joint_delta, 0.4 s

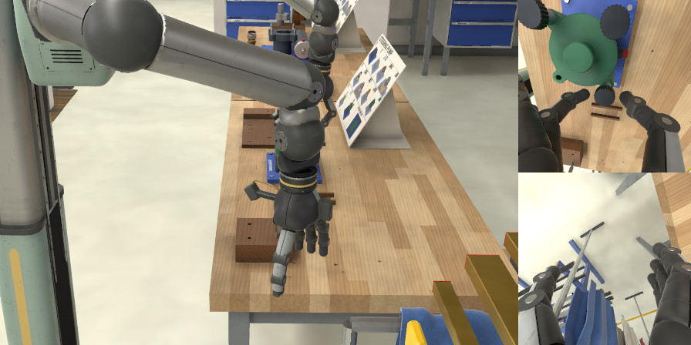R joints 104 66 -124 103 -67 2 61, 477 -413 191, 1 3 -100, 43 90 3, 122, tips 0 -71 144, 23 69 147, 0 69 147, -23 69 147. L joints 96 44 -124 80 -65 13 -51, 550 365 152, -10 -1 -100, 99 5 -10, 40, tips 0 30 145, 23 -100 131, 0 -28 146, -23 -96 135. Torso joints 918. Base. Camera 415 -1407 806, 0 91 -41, 100 1 1

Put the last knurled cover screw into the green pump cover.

R500500500499500500500501t500500500i500501500m500500500r500500500 L527505516538469498526501t500501500i500497498m500500500r500495495 B500500500
